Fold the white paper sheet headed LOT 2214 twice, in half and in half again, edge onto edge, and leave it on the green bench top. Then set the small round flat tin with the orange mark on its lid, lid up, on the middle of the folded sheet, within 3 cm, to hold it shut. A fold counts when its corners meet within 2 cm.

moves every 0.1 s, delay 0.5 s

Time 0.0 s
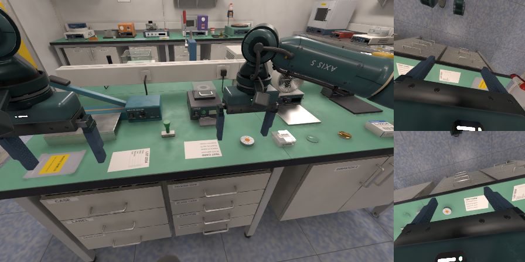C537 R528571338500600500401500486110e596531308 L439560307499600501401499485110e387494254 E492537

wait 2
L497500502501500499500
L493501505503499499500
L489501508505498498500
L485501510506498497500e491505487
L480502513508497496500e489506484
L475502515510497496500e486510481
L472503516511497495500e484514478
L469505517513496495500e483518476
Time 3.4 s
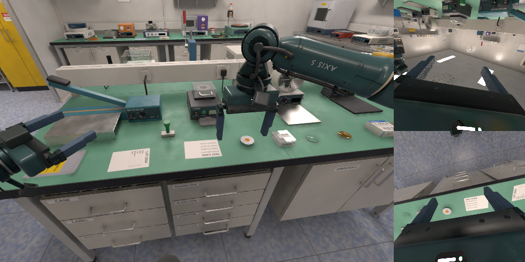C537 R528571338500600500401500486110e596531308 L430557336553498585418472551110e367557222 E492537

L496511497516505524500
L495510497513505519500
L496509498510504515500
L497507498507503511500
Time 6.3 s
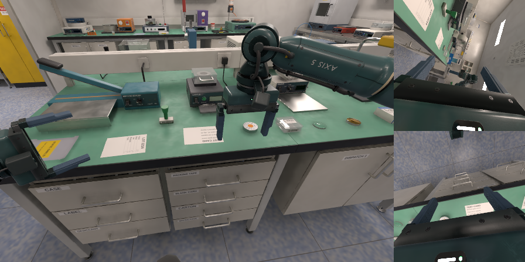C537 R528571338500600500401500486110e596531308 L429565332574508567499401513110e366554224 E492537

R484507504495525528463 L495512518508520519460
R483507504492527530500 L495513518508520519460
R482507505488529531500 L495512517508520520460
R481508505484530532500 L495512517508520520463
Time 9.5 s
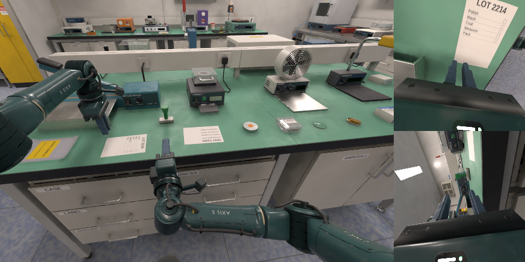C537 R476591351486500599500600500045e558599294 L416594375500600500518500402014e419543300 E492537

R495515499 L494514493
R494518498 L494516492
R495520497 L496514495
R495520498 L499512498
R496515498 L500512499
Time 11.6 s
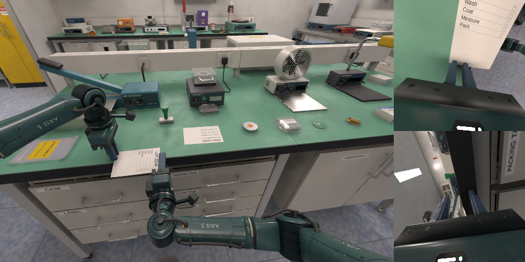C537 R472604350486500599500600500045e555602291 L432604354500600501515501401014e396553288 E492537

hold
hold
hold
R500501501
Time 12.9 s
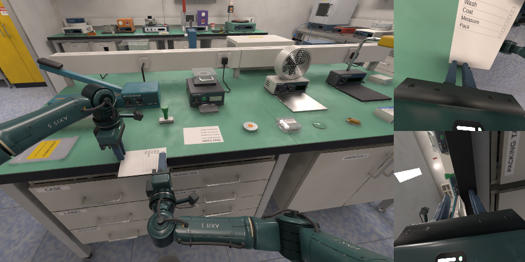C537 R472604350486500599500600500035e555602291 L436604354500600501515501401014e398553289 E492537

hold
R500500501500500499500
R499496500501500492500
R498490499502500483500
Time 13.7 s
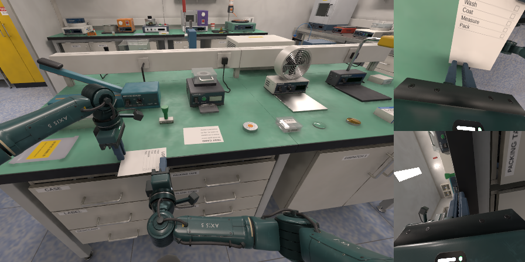C537 R471603350486500599505600501002e555601292 L436604354500600501515501401014e398553289 E492537

R484482498506501457500e484478518
R483486498507501457500e481479516
R480489498507500457500e480478514
R478492498506500457500
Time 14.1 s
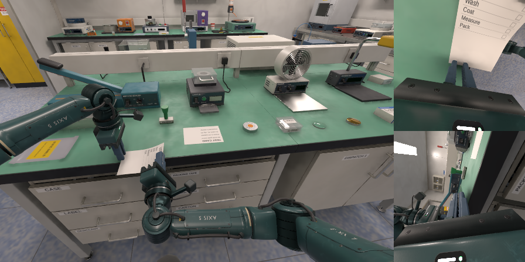C537 R468594349486499599560579510002e552596298 L436604354500600500515500401014e398553289 E492537

R478495497506500457500
R478500497506500457500
R478504497506500458500
R479507497506500460500
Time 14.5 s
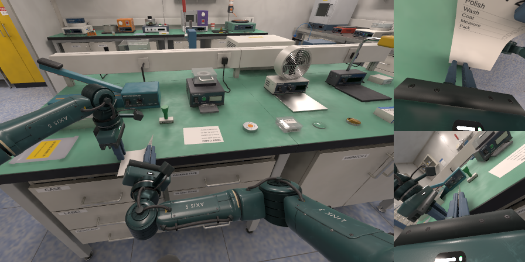C537 R461588348485498599593533515002e544586305 L436604354500600501515501401014e398553289 E492537

R481510498506500462500 L501503499
R484513498505500464500 L499497499
R487514498504500467500 L493489499500501500500
R490514498504500472500 L489481499
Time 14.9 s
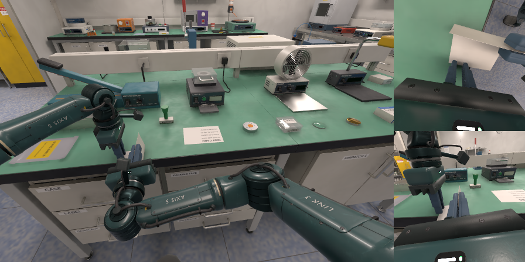C537 R452588346484498599594469515002e534577308 L436604354500600501515501401014e398553289 E492537

R492513499503500476500e487494496 L491478499
R494513499503500479500e490493497 L495478499500498500500
R496511499503500482500 L500486501499489500500
R497509500502500484500 L504494504499478500500
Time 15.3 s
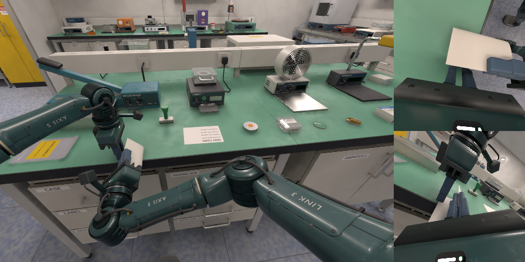C537 R445593345483499599564423510002e525573306 L435602353500600500514500401014e397552288 E492537

R498508500501500486500 L507499506500465500500
R499506500501500489500 L508500507500454500500
R499503500501500494500 L509501508499448500500
L510501509499446500500
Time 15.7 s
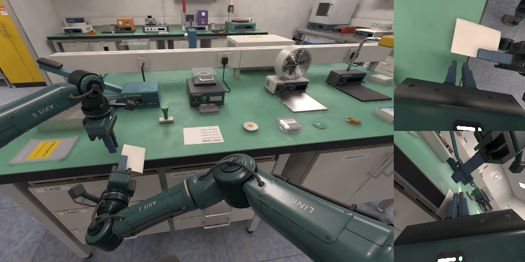C537 R442599345483499599535406505002e520571305 L432594353500600500521500402014e396549288 E492537

L510504508499449500500
L509508507499452500500
L507508506500460500500
L505506505500469500500
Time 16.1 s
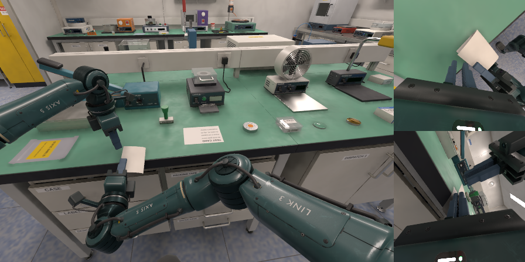C537 R441601345483500599519402503002e518570304 L436594357500600500582500443014e400549291 E492537

L503509503500483500500
L501514501
L500514499
L500511500
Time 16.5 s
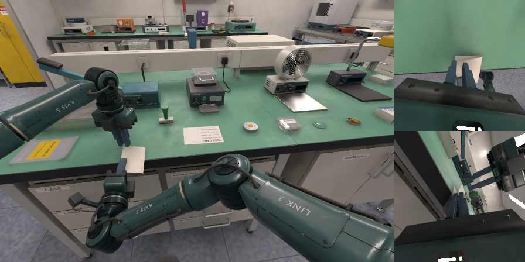C537 R441601345483500599519402503002e518570304 L439596359500600500600500501014e404551293 E492537

L500506500
hold
hold
hold
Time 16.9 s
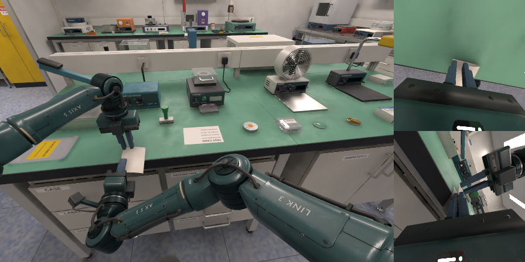C537 R441601345483500599519402503002e518570304 L440601360500600500599500516014e405553294 E492537

hold
R500500499
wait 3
R500499500500500499512 L500506500
R500498500 L500511500
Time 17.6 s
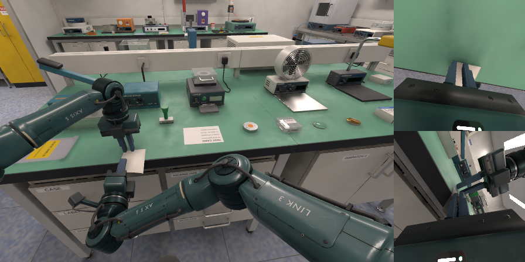C537 R441601345483500599520402503002e518570304 L440603360500600500599500516014e405554293 E492537

R500498500500500500500 L500511500
R500498499 L500510501
R500499497 L499511503
R501501495 L498511505
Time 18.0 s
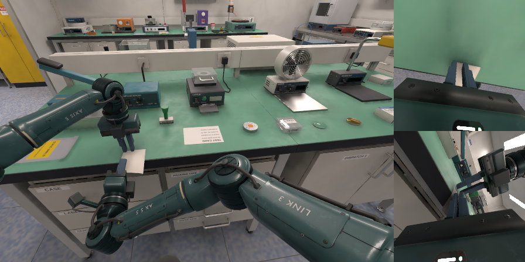C537 R441601345483500599519402503004e518570304 L440603360500600500599500516014e405554293 E492537

R501502492 L496511508
R501501490 L495511511
R501501491 L494511512
R501501493 L495511511
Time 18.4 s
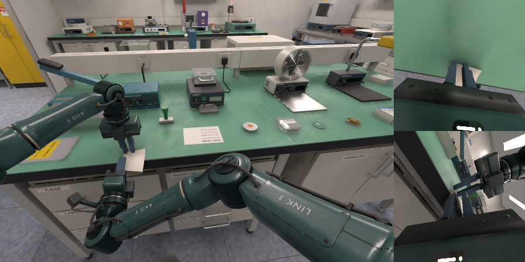C537 R441600344483500599519402503014e518570305 L440604361500600500599500516014e406554294 E492537

L497511510500503500500
R500501500500499500500 L500511511500509500500
R500502501501495498500 L505511511500519499500
R500503502502490496500 L511511510501529499500
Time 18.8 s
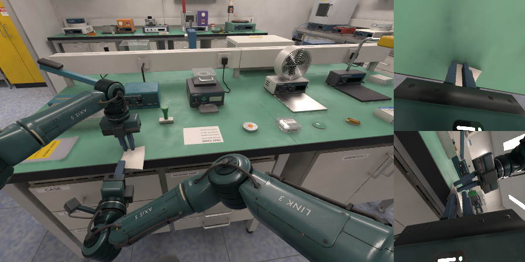C537 R442600340483500599519402503014e518570304 L439604365500600500599500516014e409553296 E492537

R500505502502485494500 L516512507501537499500
R500506502503480493500 L518511502500541499500
R500507502503479492500 L519511495500541499500
R500507501503480492500 L518511489500538499500
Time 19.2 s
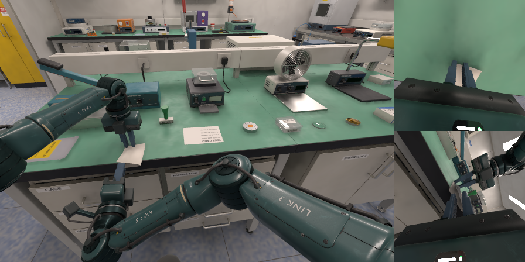C537 R443600338480499598518402503014e519570305 L439604369500600500600500501014e415552299 E492537

R500505500502484494500 L514511487500530499500
R501504501501489496500 L510511488499521499500
R500503501501494498500 L505511492499512499500
R500501501500498499500 L502511496
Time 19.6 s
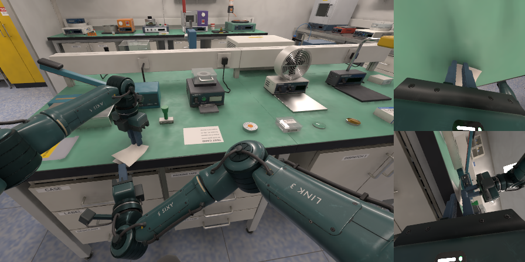C537 R443602339454498589507400502014e529564312 L446604370499600500584501446014e419551300 E492537

hold
hold
R499501501
hold
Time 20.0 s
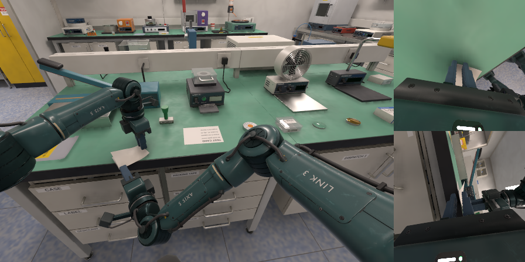C537 R443604339439500579500400500014e534560315 L450604366500600501562501422014e416552299 E492537

R499501501500500500540
R500501501500500500540
R499501501500500500540
R499501502500500500535 L501511497499501500500
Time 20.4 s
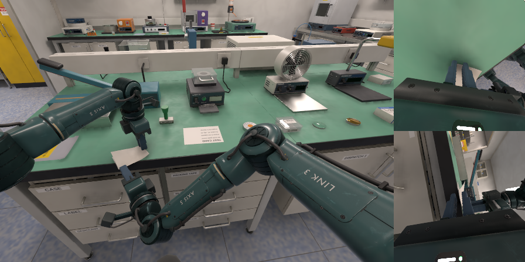C537 R443604339438500579500400500014e534559315 L450604366500600501562501421014e416552299 E492537

R498500503
R497500504 L501511496499501499500
R496500506 L501511496
R495501507 L501511496
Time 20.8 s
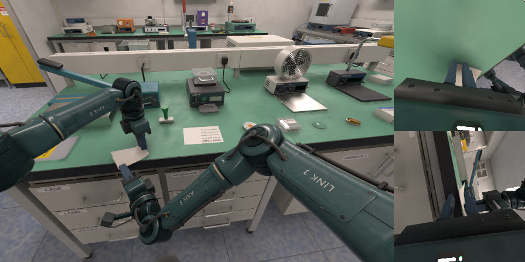C537 R443604339438500579500400500039e534559315 L450604366500600501562501421014e416552299 E492537

R495501507 L502511496
R495501507 L502511495
R496501507
R497501504 L501511497
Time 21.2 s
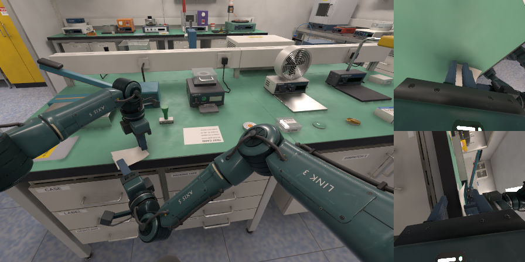C537 R442604340438500579500400500060e534559315 L451604365500600501561501421014e415552299 E492537

R498501503 L501511497
hold
hold
hold
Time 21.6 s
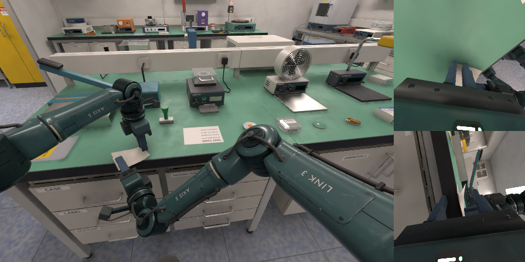C537 R440604343438500579500400500060e532559315 L451604365500600501561501421014e415552298 E492537

hold
hold
R500501501
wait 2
R500503502500500500460
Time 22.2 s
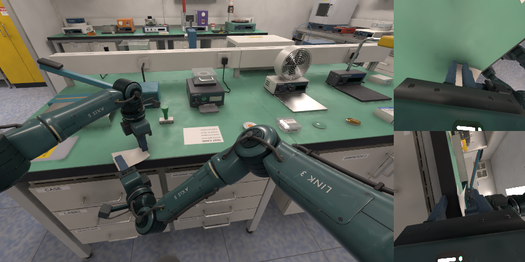C537 R439604344438500579500400500060e532559314 L451604364500600501561501421014e414552298 E492537

R500505502500500500460
R499504501499500500460
R499502501499500500460
R500501501500500500460
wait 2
R500500501499500501500
R500498501495500506500
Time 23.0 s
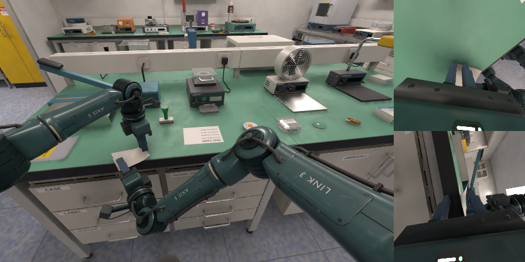C537 R439605344438500579500400500037e532560314 L451604364500600501561501421014e414552298 E492537

R500497501490500512500 L500510498
R501492502484500520500
R502489503479500527500
R504488505477500529500
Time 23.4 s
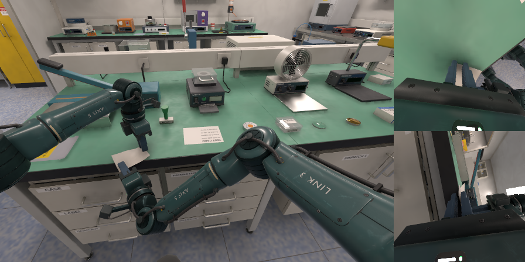C537 R439605344438500579501400500002e532560314 L451604364500600501561501421014e414552298 E492537

R506488506476500530500e519509501
R508489507476500531500e519510500
R509490508476500531500
R510493509476500530500
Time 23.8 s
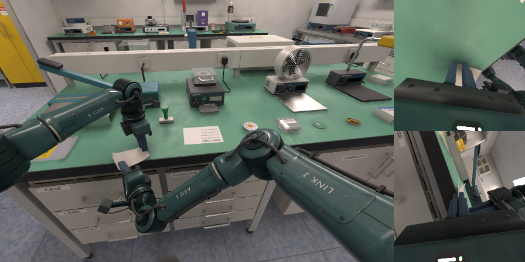C537 R439602344438500579523405519002e537564315 L451604364500600501561501421014e414552298 E492537

R511495510476501531500
R512498511476501531500
R512500511476500530500
R513503512476500529500
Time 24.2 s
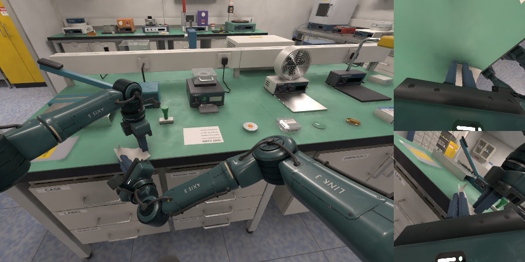C537 R442597346438501578561438549002e546569315 L452604364500600502561501421014e414552298 E492537

R513506511477501528500e514518491
R511508510477501528500e512518490
R510510509476501527500
R510511509476502525500 L500504499
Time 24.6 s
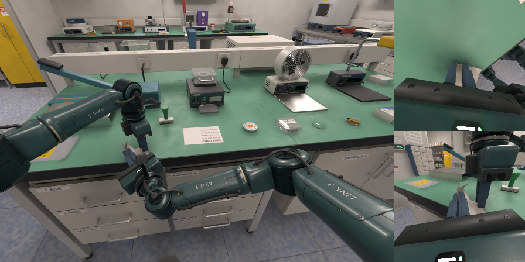C537 R446593349438500578578493562002e554577312 L452604364500600502561501421014e414552298 E492537

R509513509477502523500 L501498500
R508514508479502521500 L504490503499501500500
R506513505481502518500 L508482506
R505513504483502515500 L506477505
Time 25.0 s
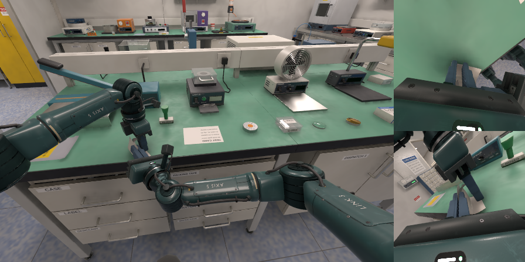C537 R450594353437500577565553554002e560584308 L452604364500600501561501421014e414552298 E492537

R503512502486501513500 L502477503500498500500
R501510501489501510500 L498486501500489500500
R501507501492501508500 L495494500500478500500
R500505500495500504500 L492499499499465500500
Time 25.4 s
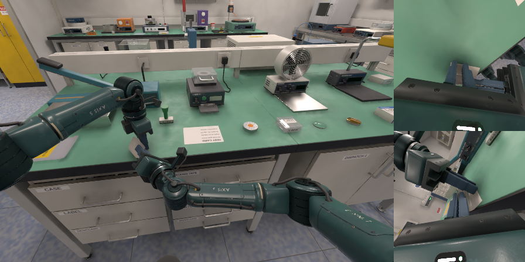C537 R453596355437502578543585532002e562591302 L454600365500600500560500420014e418550300 E492537

Re500498501 L489500498499453500500
L488501497499447500500
L489502497499447500500e492508496
R499502499500500500500 L489505498499449500500
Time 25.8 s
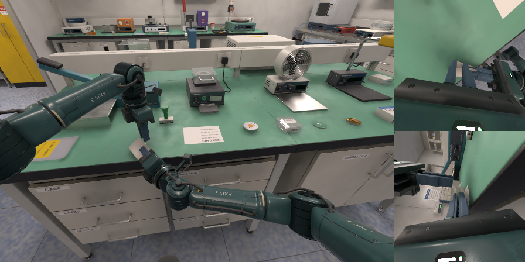C537 R454599356438505578529594517002e562595298 L454593366500600500569500428014e418546300 E492537

L490508498499453500500
L491507498499459500500
L493506499500469500500
L496510499500483500500
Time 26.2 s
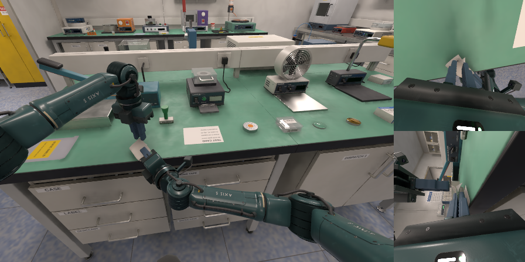C537 R454600356438505578526596514002e562595298 L449594365500600500600500491014e414548298 E492537

L499515500500494500500
L500515500
L500514499
L499510499
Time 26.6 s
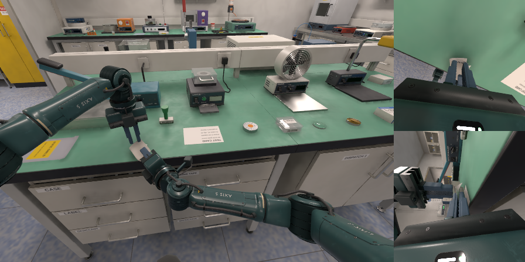C537 R454600356438505578525596514002e562595298 L445596364500600500581499558014e411551297 E492537

L499506499499501501500
hold
hold
L499502500
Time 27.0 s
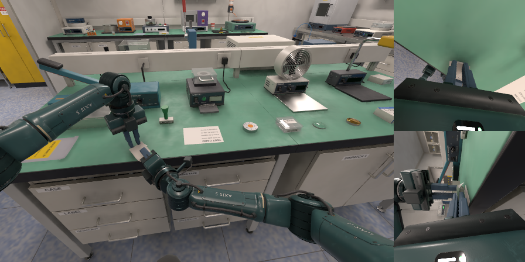C537 R454600356438505578526596514002e562595298 L445601364501600501578499563014e411554296 E492537

R500501501500500499512 L499502500
R500500500 L500506500
R500498500 L500511500
R500501501 L500512500
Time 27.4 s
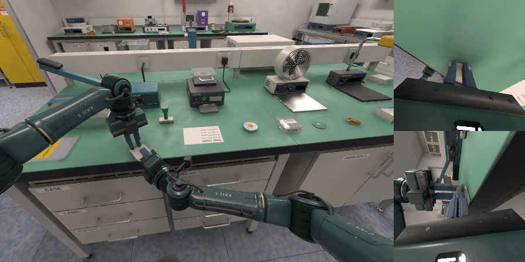C537 R454600356438505578526596514002e562595298 L445602364500600500578499562014e411554296 E492537

R500500500 L499513501
R504500496 L497514503
R507500491 L494513507
R509500487 L491512510
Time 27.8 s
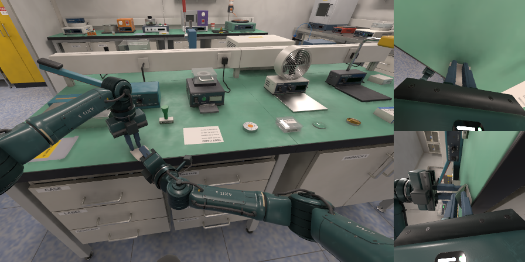C537 R454599356438505578526596514013e562594299 L445603364500600501578499562014e411554297 E492537

R510501486 L490510512
R509501487 L489510513
R509500491 L489510513
R508495498501500494500 L490510511
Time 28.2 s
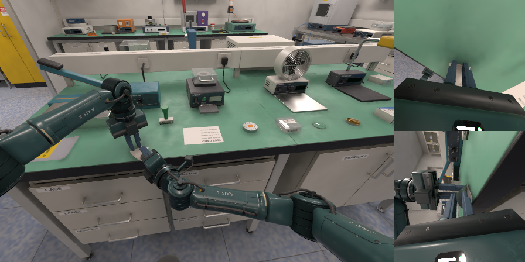C537 R456598354438506578526596514014e564595299 L444604365501600500578499562014e412555297 E492537

R509491505502500488500 L492510509
R512485510503499481500 L494510506
R515481512503499476500e512457529
R516479512503499474500
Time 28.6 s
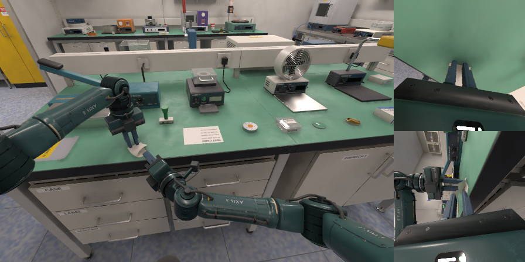C537 R461598348438507578528595514014e569596296 L439604371500600499578500562014e417553299 E492537

R515480511503499475500
R513485509502499480500
R508490506501499487500
R504495504500500493500
